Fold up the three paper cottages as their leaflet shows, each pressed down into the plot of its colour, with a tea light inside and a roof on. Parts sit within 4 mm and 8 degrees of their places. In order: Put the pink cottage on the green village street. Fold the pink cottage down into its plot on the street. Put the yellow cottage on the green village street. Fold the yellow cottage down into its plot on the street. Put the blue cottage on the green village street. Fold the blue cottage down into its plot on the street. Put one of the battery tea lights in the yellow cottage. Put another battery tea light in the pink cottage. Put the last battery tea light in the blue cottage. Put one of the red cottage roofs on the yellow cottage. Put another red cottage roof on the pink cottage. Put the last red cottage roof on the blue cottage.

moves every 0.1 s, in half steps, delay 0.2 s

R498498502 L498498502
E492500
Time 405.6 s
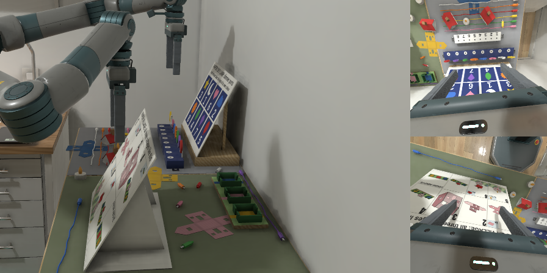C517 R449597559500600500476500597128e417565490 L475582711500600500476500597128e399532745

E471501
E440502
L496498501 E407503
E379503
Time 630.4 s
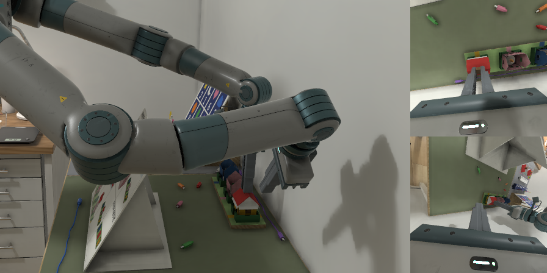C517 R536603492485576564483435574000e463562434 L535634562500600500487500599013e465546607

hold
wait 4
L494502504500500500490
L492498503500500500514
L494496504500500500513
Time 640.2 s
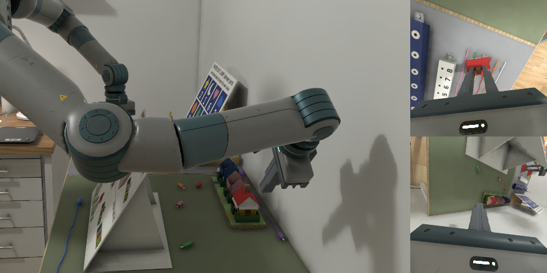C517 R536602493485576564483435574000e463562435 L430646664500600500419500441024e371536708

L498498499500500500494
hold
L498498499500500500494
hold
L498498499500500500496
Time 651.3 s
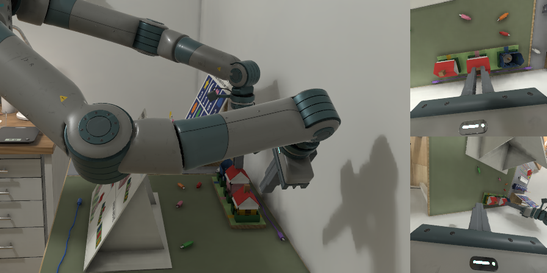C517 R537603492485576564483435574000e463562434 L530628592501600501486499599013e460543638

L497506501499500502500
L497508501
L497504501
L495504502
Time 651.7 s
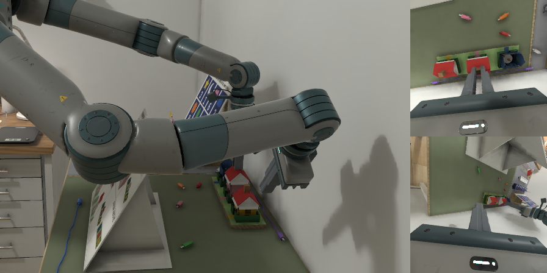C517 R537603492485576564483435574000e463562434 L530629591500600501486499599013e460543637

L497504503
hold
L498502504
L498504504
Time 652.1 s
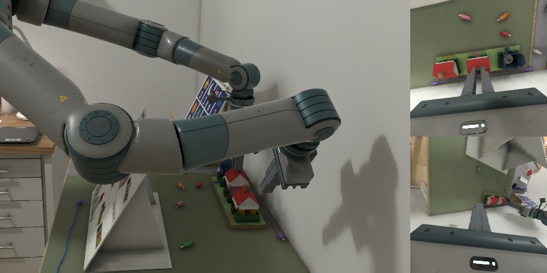C517 R537603492485576564483435574000e463562434 L530630591500600501486499599013e460544637

L497504503
L497504501
L497504501
L497504501
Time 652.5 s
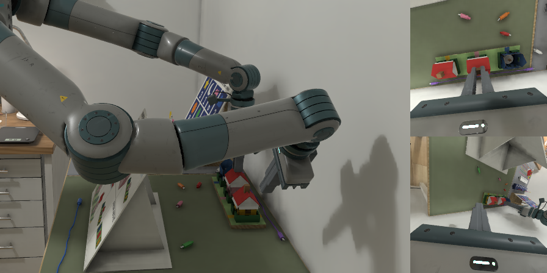C517 R537603492485576564483435574000e463562434 L530631592500600501486499599013e460544637

L497504501
L497504501
hold
L497506503
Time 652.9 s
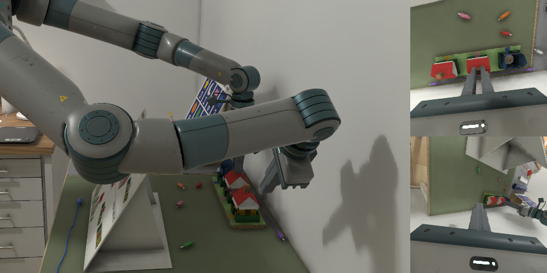C517 R537603492485576564483435574000e463562434 L530632592500600501486499599013e460545636

hold
L497502501
L497502501
L497504501
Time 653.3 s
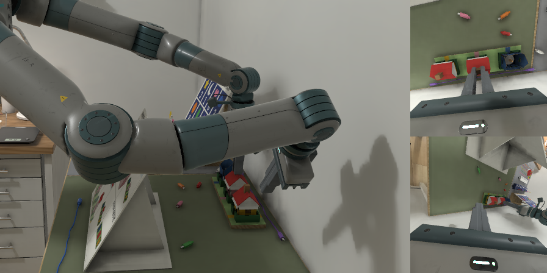C517 R537603492485576564483435574000e463562434 L530633592500600501486499599013e460545636

L497504501
L497504501
L497504501
L497506501
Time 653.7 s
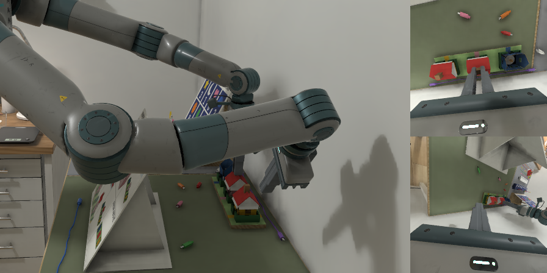C517 R536602492485576564483435574000e463562434 L530633592500600501486500599013e460545636

hold
hold
L497498501
L497498501500500500500
hold
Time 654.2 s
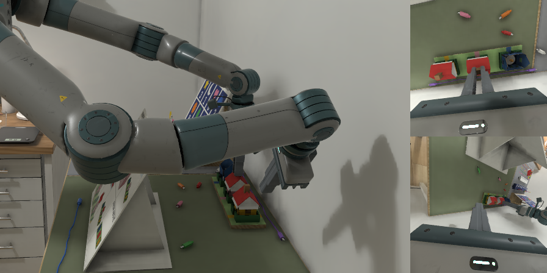C517 R537603492485576564483435574000e463562434 L531634591500600500486500599013e460546635

hold
hold
hold
hold
hold
L497500503
L497502503
hold
L497504503
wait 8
L497500503500500500490
L497498503500500500514
L497496503500500500513
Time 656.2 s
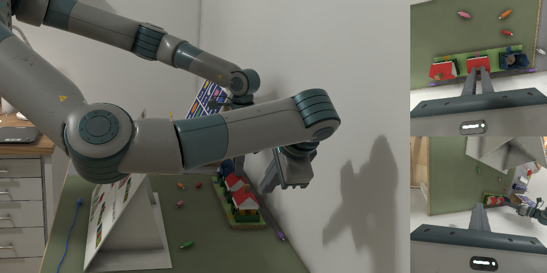C517 R536603492485576564483435574000e463562435 L531634591500600500486500599013e460546635

hold
hold
hold
hold
hold
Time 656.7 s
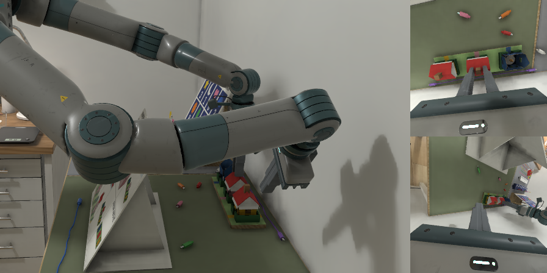C517 R537603492485576564483435574000e463562434 L531634592500600500486500599026e460546636

L497494501
L497488501
L496478500
L496468500
L497462501
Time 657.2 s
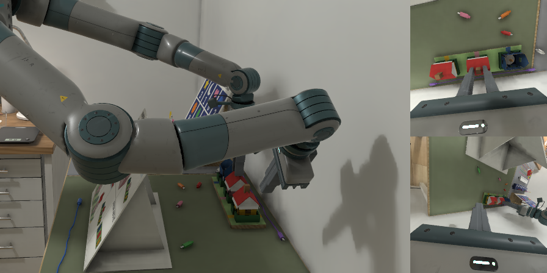C517 R537603492485576564483435574000e463562434 L531633592500600500486500599026e460545636

L497458501
L497462501
L496468500
L498478499
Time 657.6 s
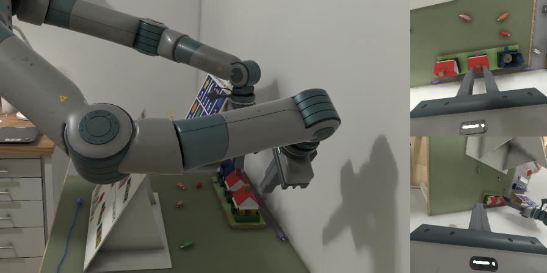C517 R537603492485576564483435574000e463562434 L530627592500600500486500599026e460543638

L497486501
hold
hold
hold
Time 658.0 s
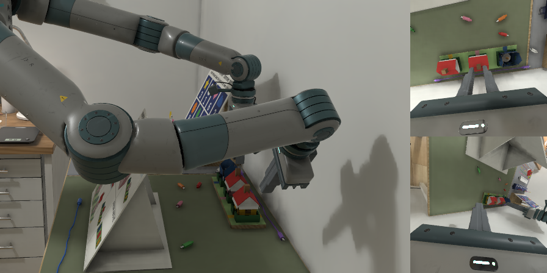C517 R537603492485576564483435574000e463562434 L531624591500600500486500599026e460540638

L491498507500498500500
L482496516500494500500
L468494530500488500500
L455490544500484500505
L442488558500478500500
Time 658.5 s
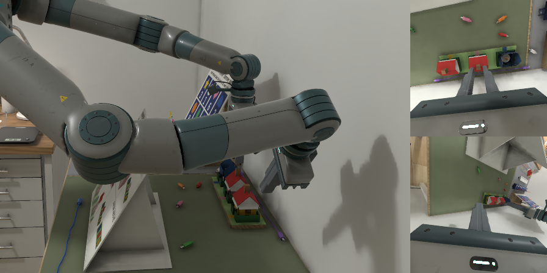C517 R537603492485576564483435574000e463562434 L530624592500600500485500599026e460540640

L431486569500476500500
L425488572500472500497
L423490574497470501500
L423492574497466501500
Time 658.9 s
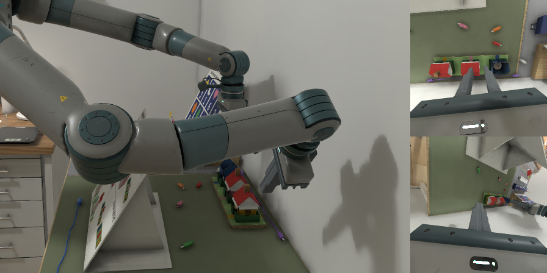C517 R537603492485576564483434574000e463562434 L523622599500600501476499597031e455540652

L420494575499464502500
L419496572499462502500
L419498572499462502500
L421498573499462502500
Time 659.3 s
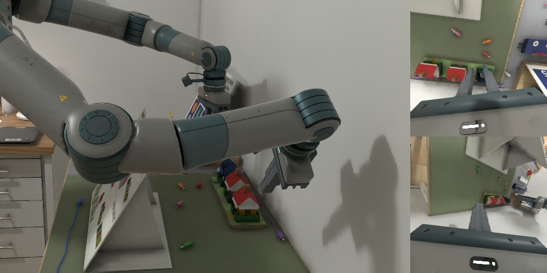C517 R537603492485576564483434574000e463562434 L510621612501600500457500590028e445539667

L421498573499462502500
L422496571499464502500
L422498571500464500500
L424496572500462500500
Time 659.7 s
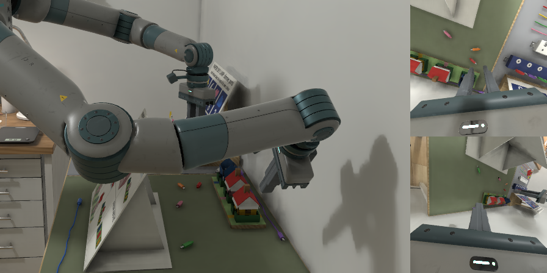C517 R537602492485576564483435574000e463562435 L497621624501600500439500579028e433539680

L425496572500462500500
L427498573499462502500
L428502576499462502500
L430504577501460503500
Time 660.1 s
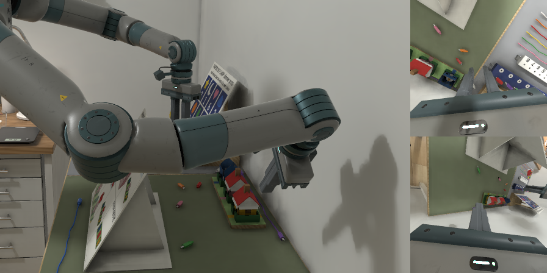C517 R536602492485576564483435574000e463562435 L485620635501600500424501564028e420538690

L433506580502458501500
L434504578500458500500
L434506578500458500500
L435506576500458500500
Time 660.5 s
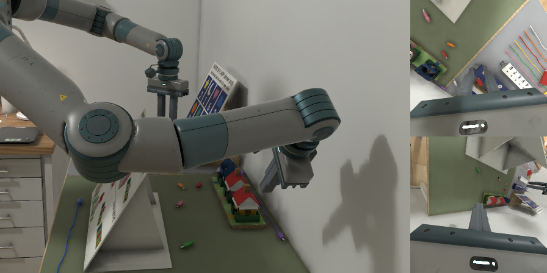C517 R536602493485576564483435574000e463562435 L474621648500600500411500546028e407537698

L436506577500458500500
L436506579500458500500
L436504579500458500500
L436504579499458502500
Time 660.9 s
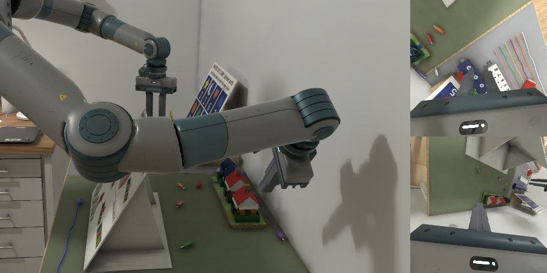C517 R536602493485576564483435574000e463562435 L464622661500600500403500523028e393534704

L437504580500458500504
L437504580500458500500
L436504579500460500500
L434504578500460500500
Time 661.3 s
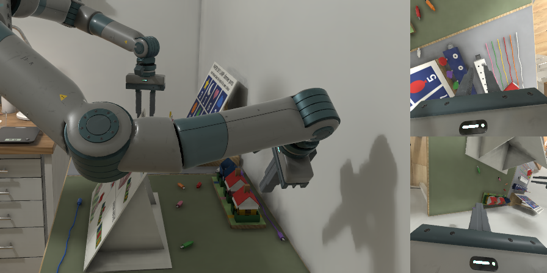C517 R536602493485576564483435574000e463562435 L454623674500600500400500500032e379531708

L434504578500458500500
L436506579500458500500
L437506582502458501503
L439508581502458501500
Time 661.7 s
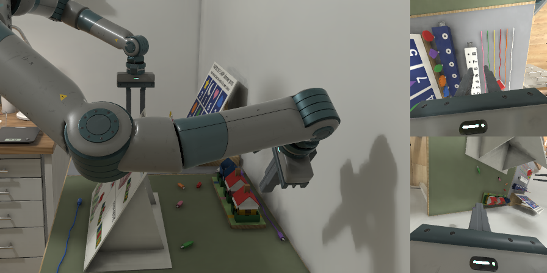C517 R536602493485576564483435574000e463562435 L445624685500600500402500480032e367526710

L437512580500458500495
L436520579500460500500
L437526575500460500500
L437532575500462500500
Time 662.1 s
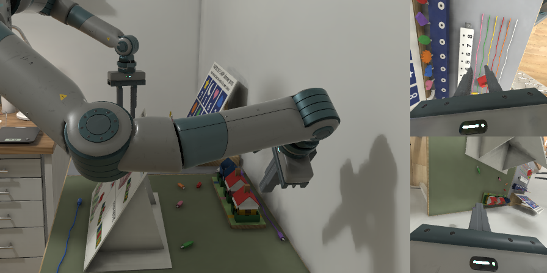C517 R536602493485576564483435574000e463562435 L434626700500600500411500454030e357521711

L442536573500464500500
L452542562502470501500
L462542547503478499500
L474538530
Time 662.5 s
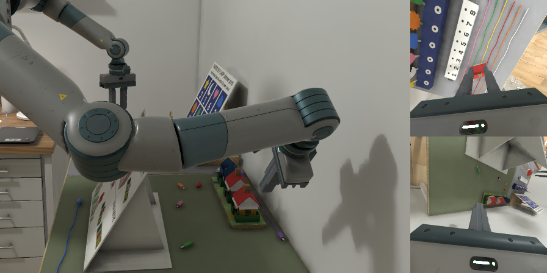C517 R536602493485576564483435574000e463562435 L424631713500600499423499436030e351518710

L484532517
hold
L497508503500500500500
hold
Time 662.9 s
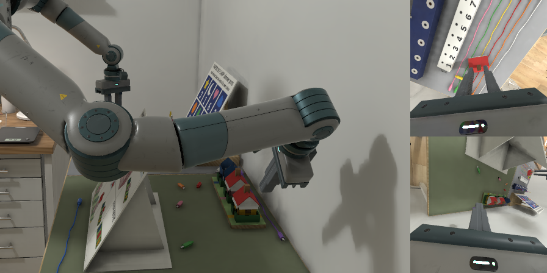C517 R536602493485576564483435574000e463562435 L419638719500600500430500429030e351519710

hold
L499498497
hold
hold
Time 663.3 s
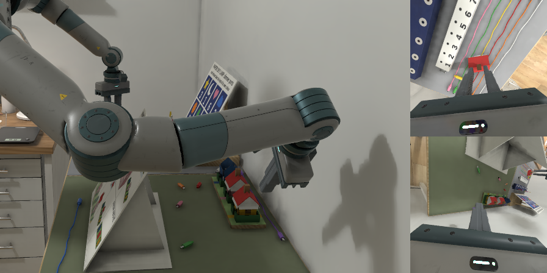C517 R536602493485576564483435574000e463562435 L419640720500600500430500429030e351519710

hold
hold
L500496496
L501496494
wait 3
